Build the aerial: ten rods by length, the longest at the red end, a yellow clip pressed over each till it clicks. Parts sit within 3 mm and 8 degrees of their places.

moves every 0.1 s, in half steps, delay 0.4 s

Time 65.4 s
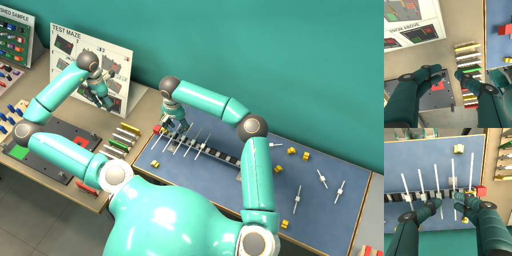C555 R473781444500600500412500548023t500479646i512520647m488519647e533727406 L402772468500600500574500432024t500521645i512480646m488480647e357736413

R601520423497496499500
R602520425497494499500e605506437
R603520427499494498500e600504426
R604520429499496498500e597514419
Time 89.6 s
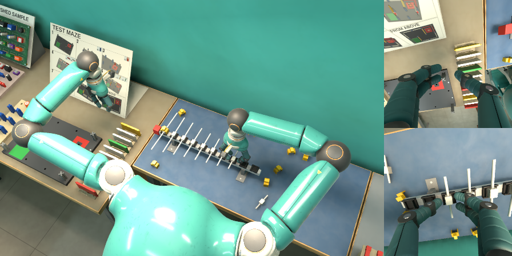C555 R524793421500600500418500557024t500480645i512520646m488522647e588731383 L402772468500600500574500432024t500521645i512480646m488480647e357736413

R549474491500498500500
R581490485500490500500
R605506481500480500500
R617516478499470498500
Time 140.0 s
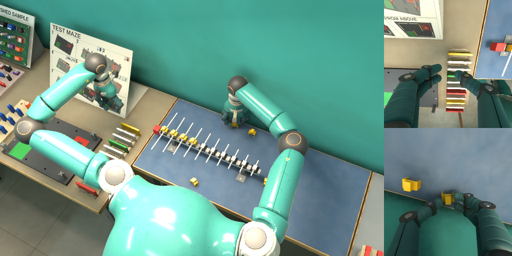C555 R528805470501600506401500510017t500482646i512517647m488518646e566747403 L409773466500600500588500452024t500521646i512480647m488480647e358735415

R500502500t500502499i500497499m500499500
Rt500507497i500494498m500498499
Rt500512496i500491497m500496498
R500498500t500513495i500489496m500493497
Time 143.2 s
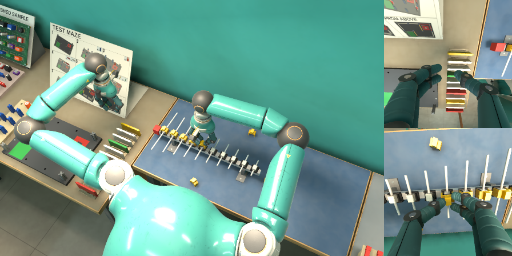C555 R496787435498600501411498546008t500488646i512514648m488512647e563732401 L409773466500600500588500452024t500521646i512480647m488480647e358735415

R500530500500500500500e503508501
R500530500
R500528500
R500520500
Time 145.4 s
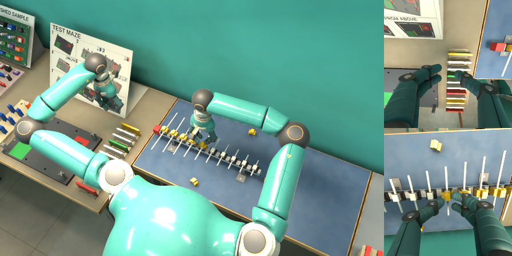C555 R495783435497600502412497547012t500485646i512515647m488514646e563730401 L409773466500600500588500452024t500521646i512480647m488480647e358735415

R471544412497528499500
R479546428497526497500
R484542446497524497500
R492536468497520499500
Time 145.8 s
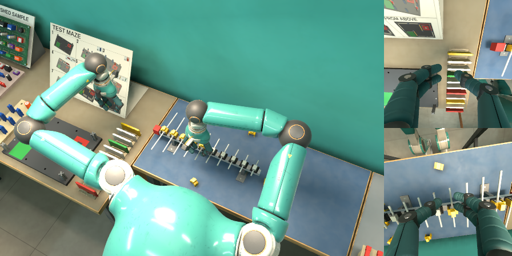C555 R491784420498600502417498556022t500480646i512519647m488519646e563727399 L409773466500600500588500452024t500521646i512480647m488480647e358735415

R501528487498512501500
R503516497498506501500
R502504499500502500500
hold
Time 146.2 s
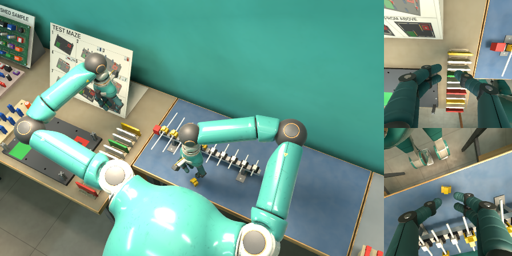C555 R487794406500600500429500571022t500480646i512519647m488519646e560727400 L409773466500600500588500452024t500521646i512480647m488480647e358735415

hold
R501514502
R501530502
R500534500500498500500
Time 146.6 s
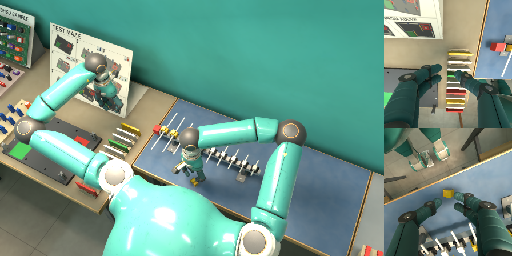C555 R487797405500600500432500574022t500480646i512519647m488519646e560728401 L409773466500600500588500452024t500521646i512480647m488480647e358735415

R500530500e495510504
R500524500
R500516500t500505499i500495499m500496500
R500510500t500506499
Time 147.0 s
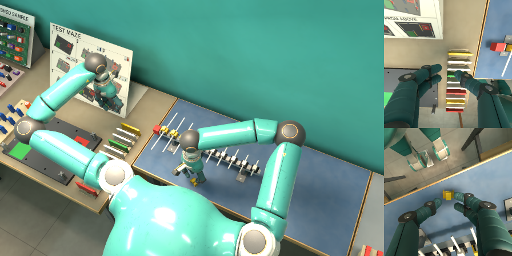C555 R487801406500600500432500573022t500480646i512519647m488519646e560730402 L409773466500600500588500452024t500521646i512480647m488480647e358735415

Rt500506500i500495500m500495500
R500502500t500505500i500496500m500495500
Rt500504500i500496500m500495500
Rt500505500i500495500m500495500
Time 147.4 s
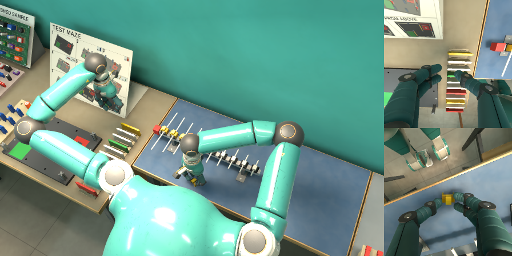C555 R487805406500600500432500573018t500482646i512517647m488517646e560732402 L409773466500600500588500452024t500521646i512480647m488480647e358735415

Rt500502499i500499499m500499499
Rt500506497i500496498m500496498
Rt500510495i500493497m500493497
R500498500t500511495i500492497m500492497
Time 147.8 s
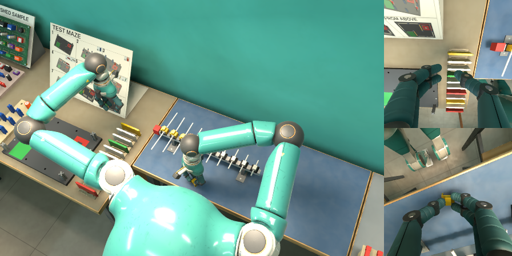C555 R487805406500600500432500573009t500487646i512513647m488513647e560733403 L409773466500600500588500452024t500521646i512480647m488480647e358735415

R500486500
R502470504500498500500
R506448508500490500500
R514430516500484500500
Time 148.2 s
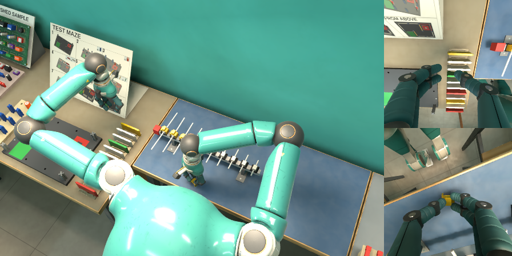C555 R487805406500600500432500573007t500488645i512512646m488512646e560733403 L409773466500600500588500452024t500521646i512480647m488480647e358735415

R527424532500480500500
R540428550500478500500
R551444565500476500500e531492482
R557464573500476500500e530500484
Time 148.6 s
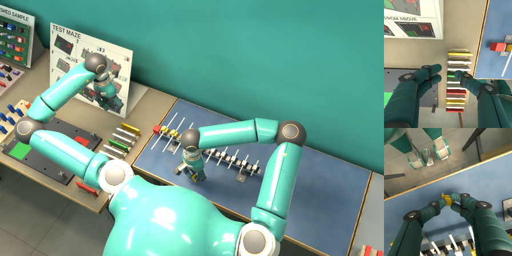C555 R488797407500600500428500570006t500488645i512512646m488512646e561730401 L409773466500600500588500452024t500521646i512480647m488480647e358735415

R552484571500478500500e523510492
R541498561502480499500e514514498
R528506542502484499500
R516510526
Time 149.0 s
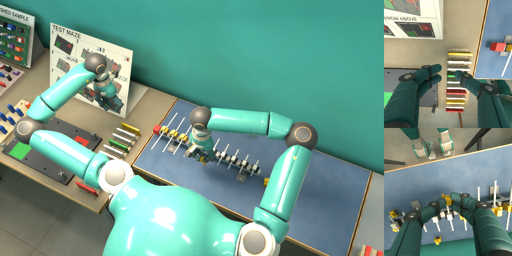C555 R497783418500600500418500557006t500488645i512512646m488512646e567726397 L409773466500600500588500452024t500521646i512480647m488480647e358735415

R508506512502496499500
hold
R500500500
hold
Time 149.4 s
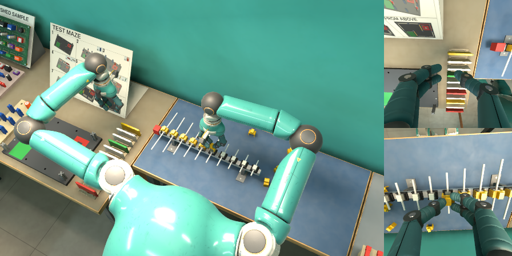C555 R505783430500600500411500545006t500488645i512512646m488512646e571729396 L409773466500600500588500452024t500521646i512480647m488480647e358735415

R500502500
R499508498
R499516498500502500500
R499518498
R500518500
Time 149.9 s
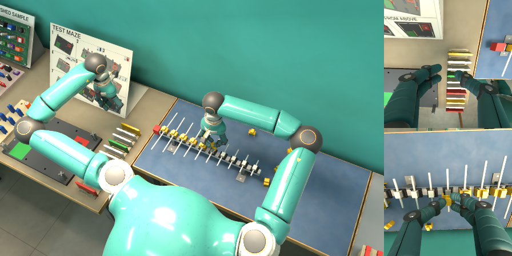C555 R505783431500600500410500544006t500488645i512512646m488512646e571729396 L409773466500600500588500452024t500521646i512480647m488480647e358735415

R500516500
R500516500
R500518500
R500520500
